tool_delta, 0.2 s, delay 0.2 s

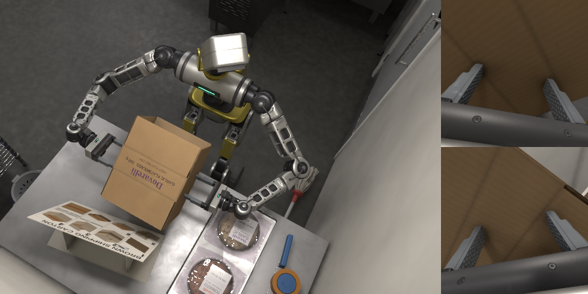R -280 1346 597, 89 4 -45, -43 -23 -87, 88. L -5 1390 500, -90 3 43, 42 23 88, 88. Base. Camera 1562, 7 90 44, 100 -7 0

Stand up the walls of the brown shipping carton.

R483531519503515566499 L518500496508515435499 B500500500
